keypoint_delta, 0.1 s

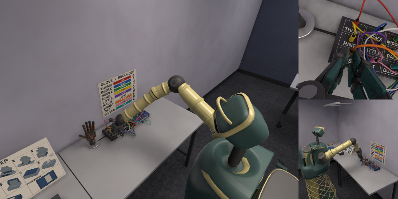R -265 1060 1034, -35 87 34, 69 0 72, 11. Base. Camera 1152, 2 58 82, 100 -3 0

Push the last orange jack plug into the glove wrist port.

R501504500506498508490499493 B500500500
